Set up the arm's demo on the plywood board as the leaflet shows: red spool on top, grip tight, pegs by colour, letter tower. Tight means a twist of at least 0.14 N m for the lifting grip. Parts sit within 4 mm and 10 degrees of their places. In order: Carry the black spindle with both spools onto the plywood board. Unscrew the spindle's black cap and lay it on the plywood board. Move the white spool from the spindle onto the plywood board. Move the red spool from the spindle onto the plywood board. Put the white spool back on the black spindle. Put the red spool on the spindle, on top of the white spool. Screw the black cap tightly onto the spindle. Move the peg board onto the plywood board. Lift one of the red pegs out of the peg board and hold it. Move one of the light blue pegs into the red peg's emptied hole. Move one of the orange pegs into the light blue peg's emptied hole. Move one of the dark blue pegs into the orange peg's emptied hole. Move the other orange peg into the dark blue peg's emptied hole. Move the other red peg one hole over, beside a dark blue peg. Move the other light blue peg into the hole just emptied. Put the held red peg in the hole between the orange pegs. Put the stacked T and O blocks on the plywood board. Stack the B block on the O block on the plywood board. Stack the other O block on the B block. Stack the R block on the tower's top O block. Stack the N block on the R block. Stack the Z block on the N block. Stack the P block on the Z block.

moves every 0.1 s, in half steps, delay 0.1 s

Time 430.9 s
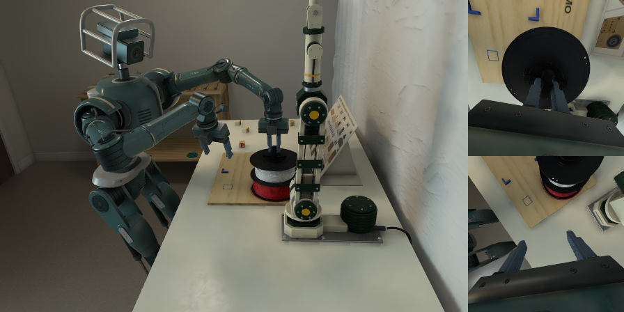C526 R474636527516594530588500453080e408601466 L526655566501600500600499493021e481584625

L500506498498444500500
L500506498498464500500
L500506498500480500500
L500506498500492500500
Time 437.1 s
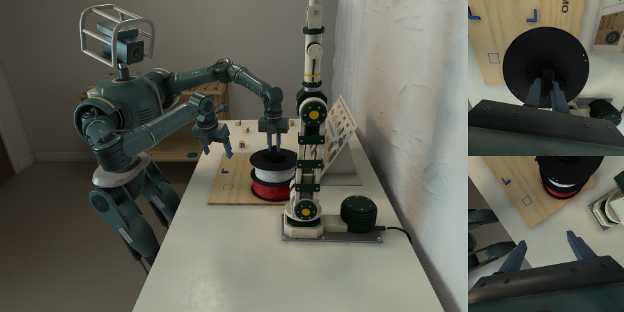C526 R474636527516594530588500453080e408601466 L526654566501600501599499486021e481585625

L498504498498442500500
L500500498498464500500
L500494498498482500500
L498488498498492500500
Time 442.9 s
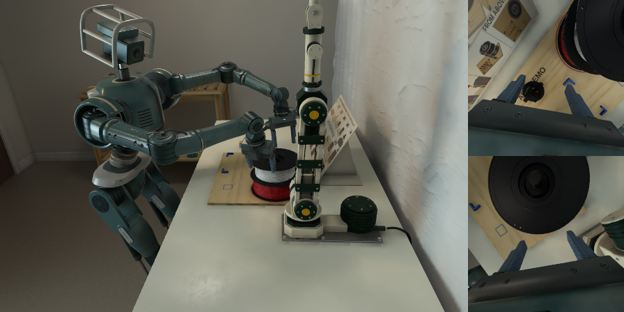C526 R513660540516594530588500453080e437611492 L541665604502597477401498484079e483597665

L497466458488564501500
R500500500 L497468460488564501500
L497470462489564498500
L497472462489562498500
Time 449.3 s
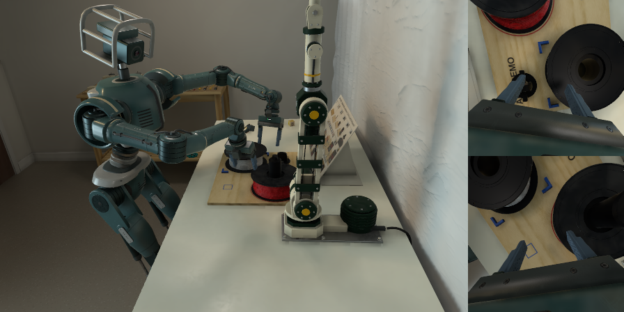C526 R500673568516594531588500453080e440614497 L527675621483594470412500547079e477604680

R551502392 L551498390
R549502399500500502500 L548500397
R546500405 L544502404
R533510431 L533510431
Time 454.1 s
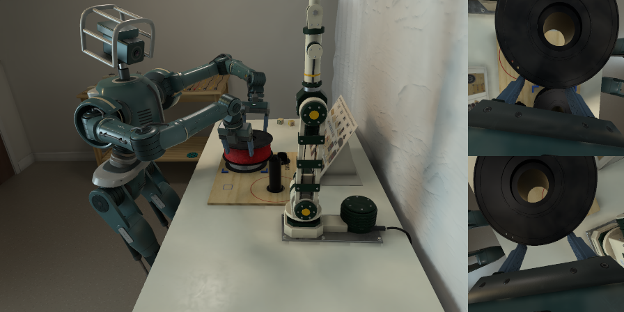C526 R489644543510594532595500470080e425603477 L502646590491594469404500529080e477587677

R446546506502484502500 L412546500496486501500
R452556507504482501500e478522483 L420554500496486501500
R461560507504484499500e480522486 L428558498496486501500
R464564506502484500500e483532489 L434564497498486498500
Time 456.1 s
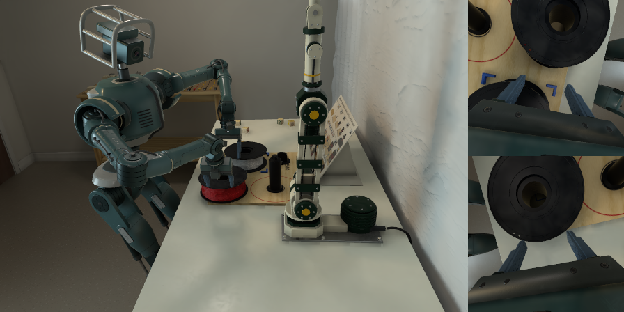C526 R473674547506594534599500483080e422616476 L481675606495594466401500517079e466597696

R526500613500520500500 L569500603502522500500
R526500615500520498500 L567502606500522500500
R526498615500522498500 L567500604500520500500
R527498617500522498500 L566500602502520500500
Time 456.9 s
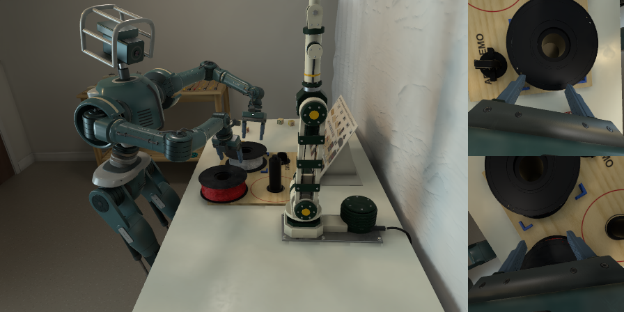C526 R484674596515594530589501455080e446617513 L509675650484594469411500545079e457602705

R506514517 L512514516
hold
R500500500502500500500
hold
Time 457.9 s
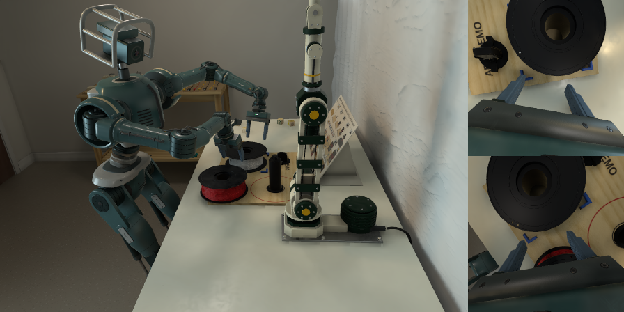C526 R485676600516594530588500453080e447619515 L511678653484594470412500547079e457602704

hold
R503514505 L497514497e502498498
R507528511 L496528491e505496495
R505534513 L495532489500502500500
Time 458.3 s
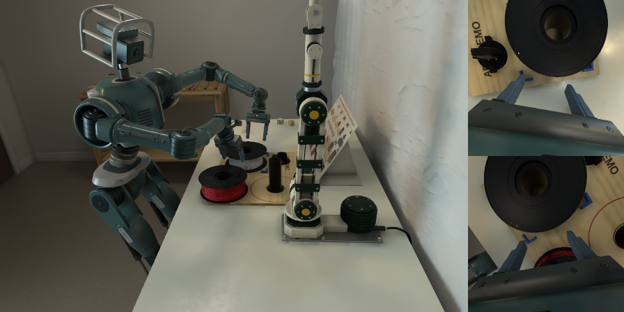C526 R485679601516594530588500453080e447620517 L511681652484594470412500547079e458602703

R505530513 L495528489
R507518513 L493518489
R507506515 L491506488
R507502515 L491502486
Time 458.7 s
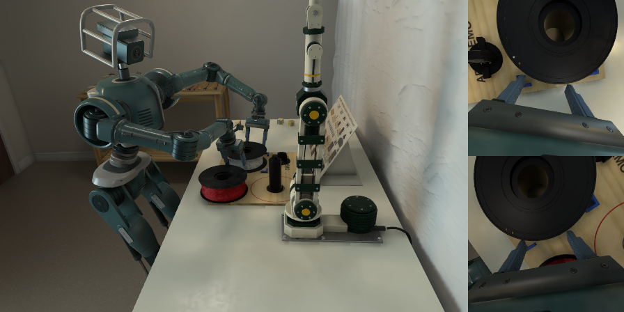C526 R487684605516594530588500453080e447623520 L509685649484594470412500548079e460603702

R507502513 L493502485
R506500509 L496502491
hold
hold
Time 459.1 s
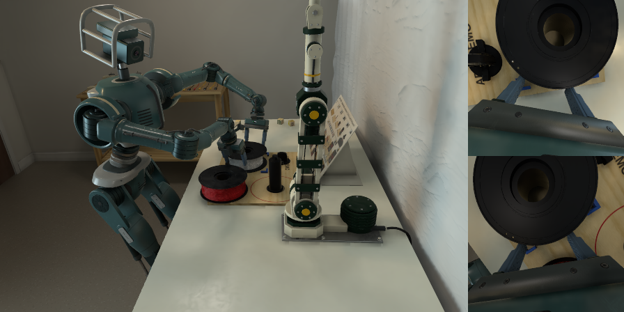C526 R488684605515594530588500453080e447623522 L509685648485594470412500547079e460603702

R504486507 L494488491
R504470507 L494472491
R504448507502500498500 L494450491498502500500
R504434507 L494436491
R505422505 L495426489
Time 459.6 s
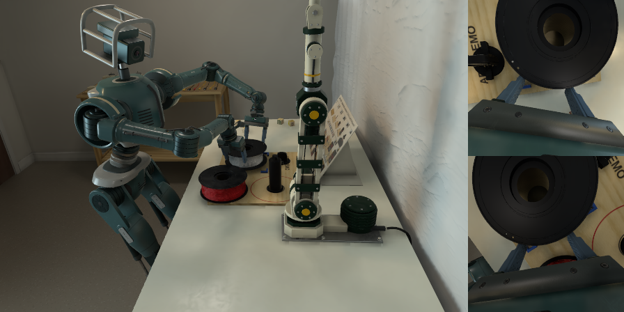C526 R488678605515595529588500453080e448618522 L509678648485594471411500547080e457601704

R508418498 L498422482
R514422482 L505424466
R523426468 L513426450
R531434454 L520434436e535472465
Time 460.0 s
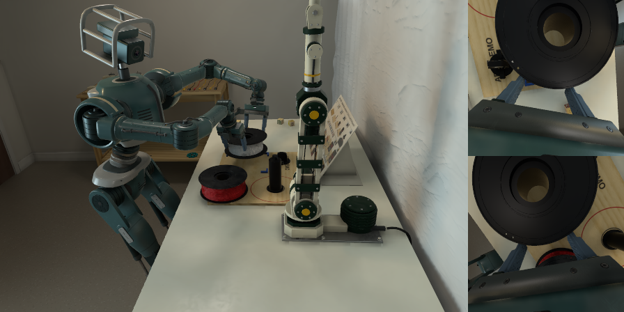C526 R489662601515595529588500453080e448610517 L510663645485594471411500546080e459597702

R533442445 L521444430e538466459
R534444441 L522446425
R534446441 L524448425
R535448439 L525452422
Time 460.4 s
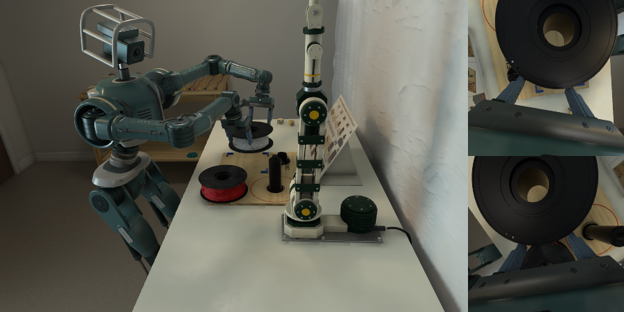C526 R496650588515594529589500454080e446605509 L517651631485594471411500546080e468591692

R535454439 L525456420
R535464437 L525464420
R533474439 L523476423
R534484441502502500500 L523488423
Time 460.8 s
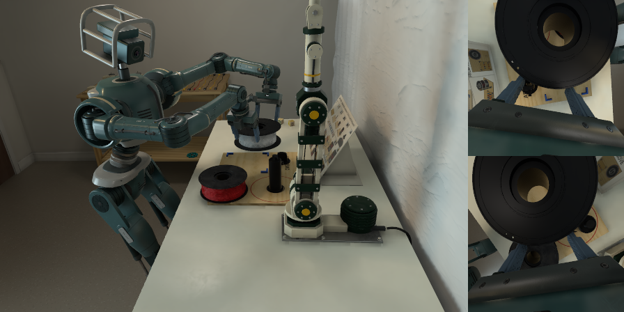C526 R503643571515594529589500454080e443603502 L525644614484594471411499546080e476588679

R536492441 L523492423
R535494439 L523494423
R533494439 L523496421
R534496441 L522496423
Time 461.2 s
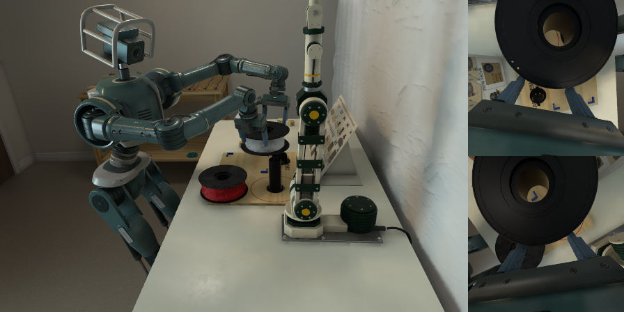C526 R509643558515595529589500454080e441603498 L531644602484594471411499546080e482588664

R534496443 L522496425
R527496455 L516496437
R520494469 L509494451
R512494489 L500494471
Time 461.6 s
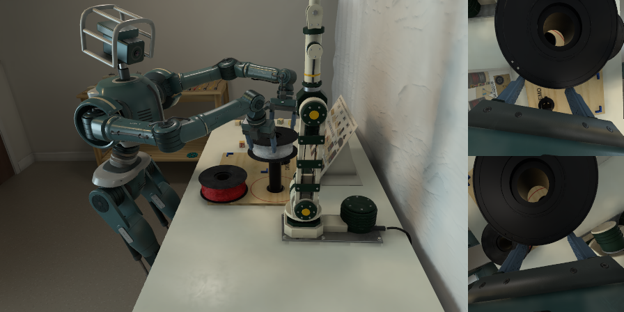C526 R515643545515595529589500454080e441603497 L536645589484594471411499546080e485590650

R507492503
L493492489
hold
hold
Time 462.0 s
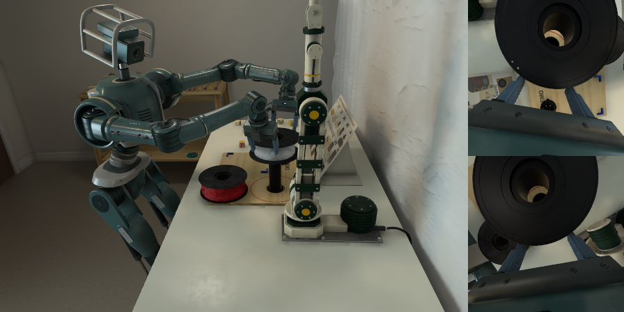C526 R516643544515595529589500454080e441603497 L537645588485594471411500546080e485590648

hold
R502506508 L490508490
R502520508 L490520490
R502524508 L491524490e500504500
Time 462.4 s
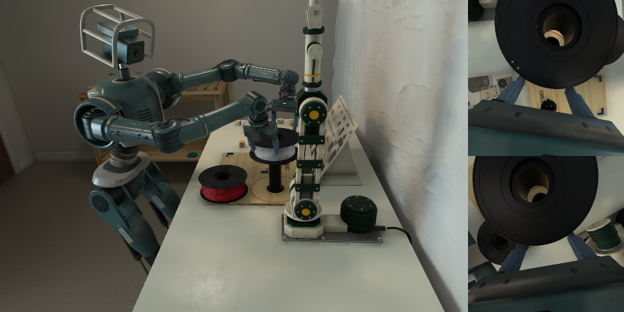C526 R516646544515595529589500454080e440605497 L537648588485594471411500546080e485592649

R502518508 L491520490
R502518508 L491518488
R504520507504502499500 L491522490
R504528507 L493530489
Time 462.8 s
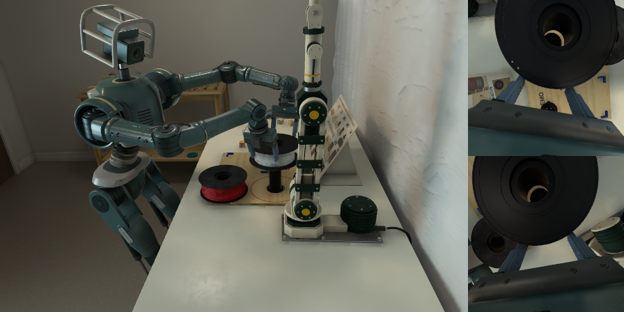C526 R515651544515595529589500454080e440608496 L537653588485594471411500546080e485593649

R504538507 L493540489
R504550507 L496550491
R504552509 L498552492
R504556507 L499556494
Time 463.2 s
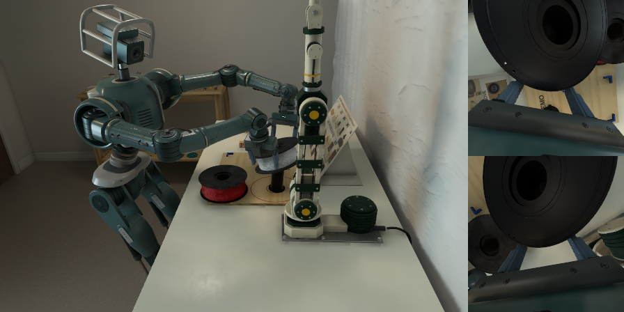C526 R516662545516594530589500454080e440613497 L536664587484594470412500548079e486599648

R502556502 L502556500
R497576503 L498578502
R498598502 L499600504
R496616501 L495620505
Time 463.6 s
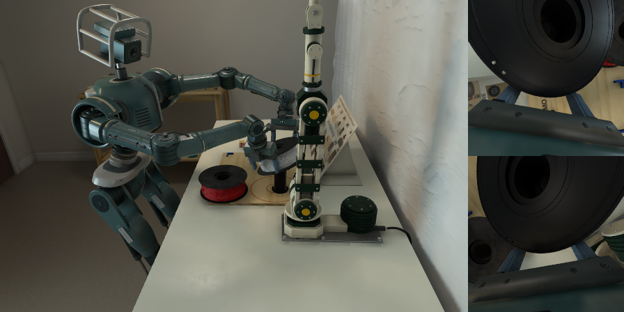C526 R517663545525593529587491452081e439615496 L537665586492593464412510546080e486601650

R516516496500500502500 L516516496500500502500
hold
L508514500507500513500
hold
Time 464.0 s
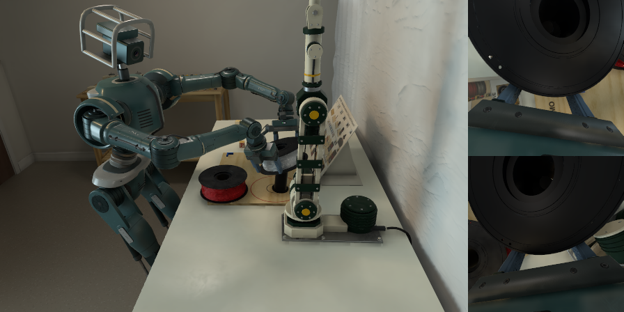C526 R520664544530591527586486451080e438615494 L541665585496592461412515545079e486601653

hold
hold
R499514504
hold
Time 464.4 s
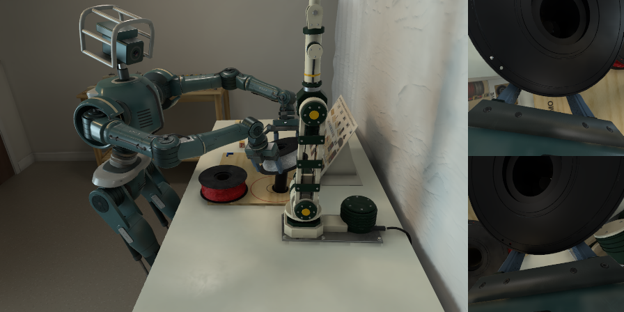C526 R520664544528592528586488451080e438615495 L540665585495592462411513545079e486601652

L496516499
R500516508 L493516495
R503516512 L492516492
R504514516 L489518488
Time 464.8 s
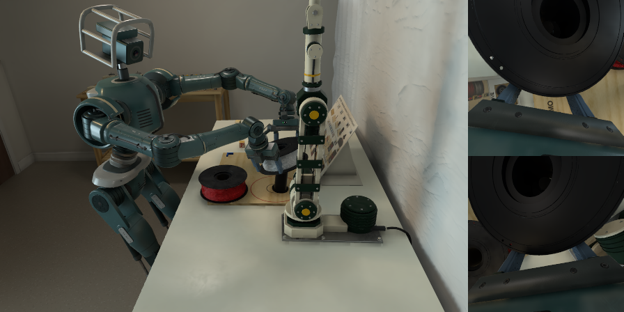C526 R520664544528592527586488450080e439614495 L540665585495593463411513544079e486601651

R504512518501496504500 L489516486501504504500
R507510515500494500500 L491512486500506500500
R509506512497492495500 L494508485499508496500
R510502508496492493500 L498504484498508492500
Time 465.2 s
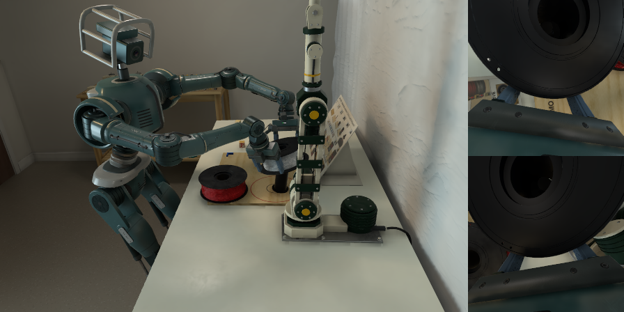C526 R522664544531592523585484451080e439614496 L541665584499593463412517544079e486600653

R509498504496492493500 L501498487496508493500
R510494498494494491500 L506494492496506491500
R508488498494496491500 L505486495496504491500
R500480500 L500478500
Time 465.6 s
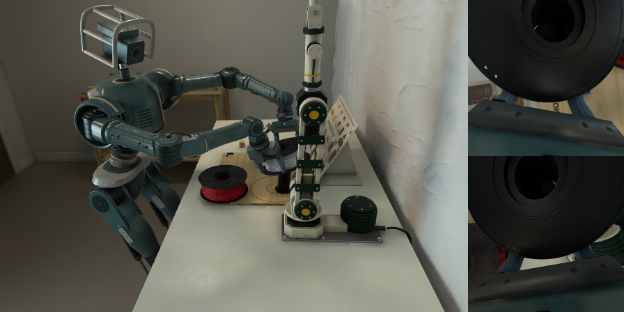C526 R524664543536591520586477454080e439613495 L542665583504592460414523546079e485599655

R492474500 L497474505
R491472498 L497474507e499476504
R493476497 L497478505e499480504
R498484500 L496486501e500490502
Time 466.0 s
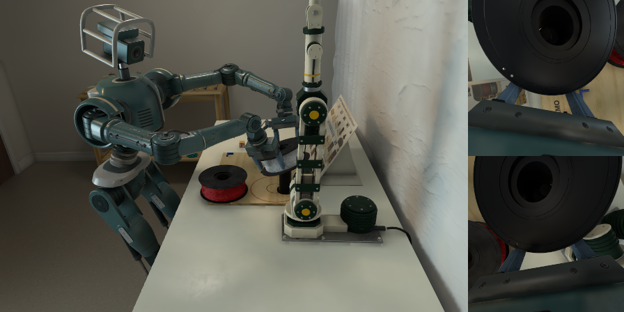C526 R522659543536591520586476455080e438611493 L542660584504592460414524546079e485596656

R501492506 L495494497e502500500
R502494508 L497496495
R502494508 L494496493
hold
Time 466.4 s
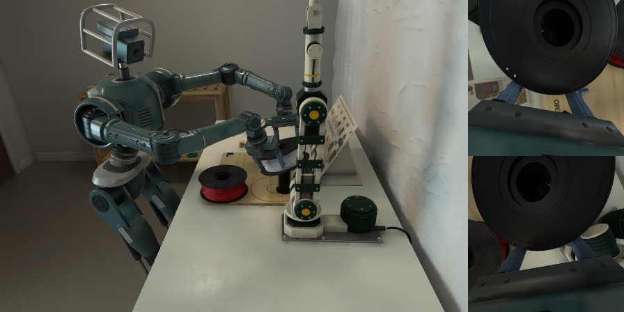C526 R522659543536591520586476455080e438611494 L542660584504592460414524545079e485596656

hold
R498492502 L498496498
R498492498502500498500 L498494502
R499490496499498494500 L501492504499502494500
R501490496498498490500 L501490504495500489500
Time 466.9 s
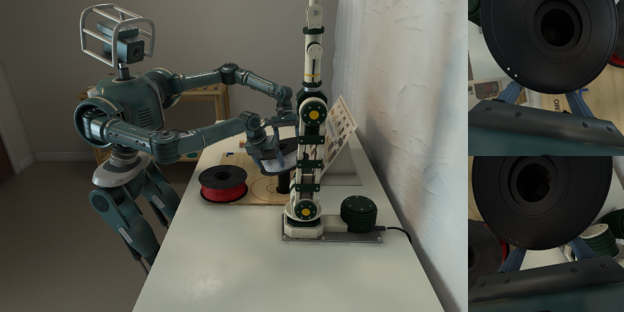C526 R522658542537591520586475455080e438610493 L542659584505592460415524546079e485595657

R503490495497498488500 L501490504493498487500
R503490495495498489500 L501490504493498487500
R503490495495498487500 L501490504493498489500
R502492498497498488500 L501490504495498489500
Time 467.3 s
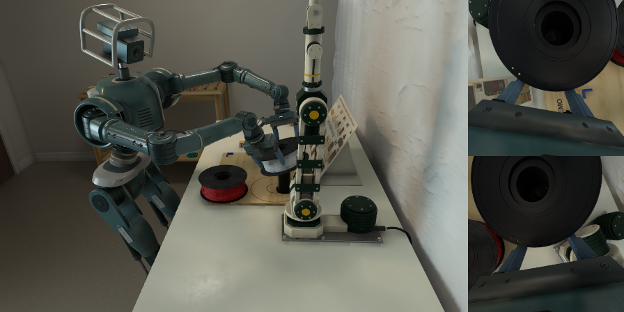C526 R523656541545587518584465458080e436610490 L542657585514589456417535543079e483594663

R500494498499498494500
L500498500498500498500
hold
hold
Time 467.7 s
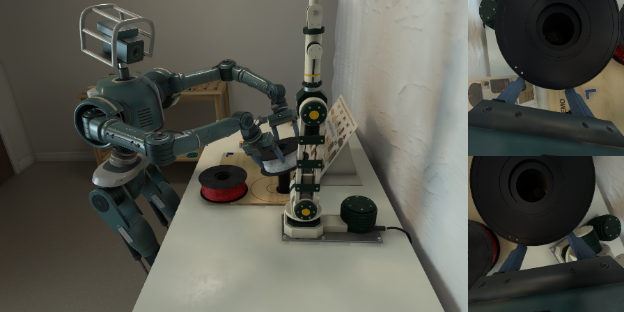C526 R523655541548586517583462459080e435610489 L542656585517587455418538542079e483594665

R500506502 L498500500502498500500
R501510504502502502500 L498500500504498501500
R501510506 L497500497
R502504508 L497502495502500500500
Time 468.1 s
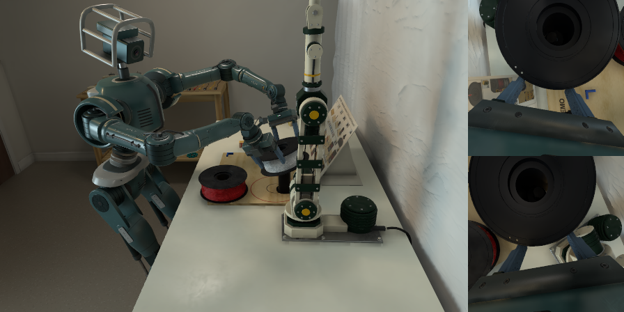C526 R523656541547586518583463458080e435610489 L542656585517588456417537542079e483593664

R502502510 L494502493
R503500512 L492502492
L494500491500502502500
R505498511502498502500 L494500491501504504500
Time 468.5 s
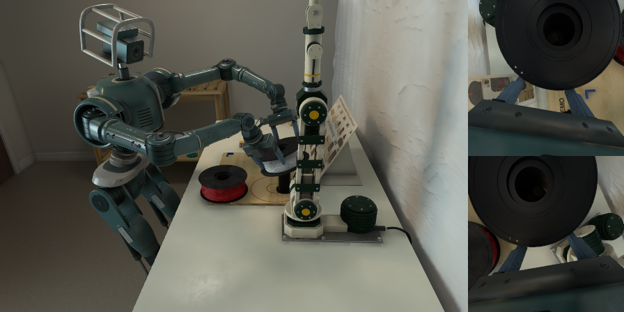C526 R523656541547587517583463457080e436610490 L542656585518588457416537540079e483593664

R505496511503498505500 L496500491502504508500
R507494511504498509500 L496500491504504509500
R506492509505498511500 L497498488505504511500
R506490509507498513500 L497496488506504515500
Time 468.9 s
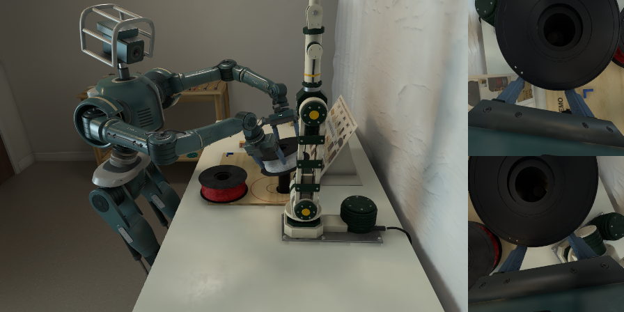C526 R524656541542589519585469457080e438610492 L543656585513590459414531541079e484593660

R506490507509498514500 L497496488506504515500
R508490506509500514500 L497494486504504516500
R508490506507500515500 L499496488504504516500
R508492508507500513500 L497498488506504515500
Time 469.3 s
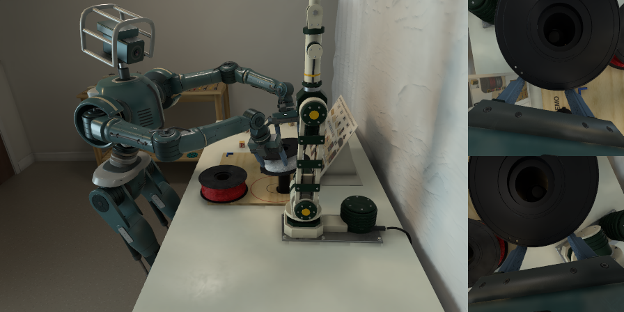C526 R525656541529593523588483456080e441609497 L544656585501593464411517542079e485595652

R508492508509500512500 L497498488505504513500
R506492507509500510500 L497498486503504514500
R506496509506500509500 L495502487501504512500
R504500509506500507500 L495504489500504508500
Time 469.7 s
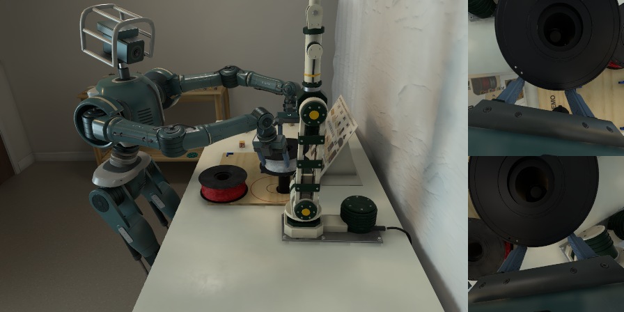C526 R526657540520594527589494456080e443609502 L545657584492594468410506542080e486598642

R502502510 L493506489
R502504508 L493508487
R504506509 L493510489498504500500
R504508509 L493510489
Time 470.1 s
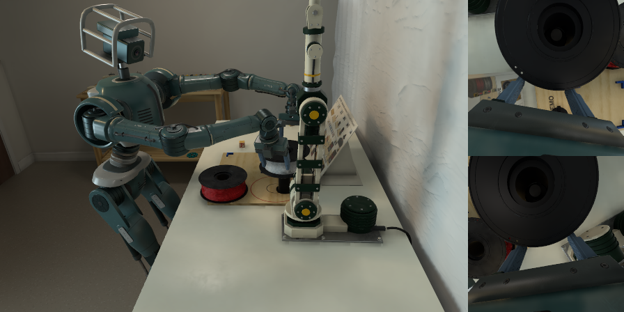C526 R526659540519594528589495455080e444610504 L545660584490594469410505543080e486600640

R502504510502500500500
L491498488
hold
R502492510
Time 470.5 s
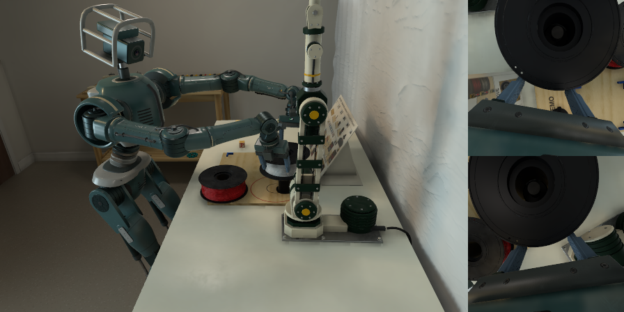C526 R526660540519594528589496456080e444611504 L545661585490594469410504543080e486600639

R502494510 L493498489
R504500509502500502500 L493506487497504503500
R504508507501500504500 L495516487497504505500
R504520509 L495526487
R502530510 L493534487496504501500
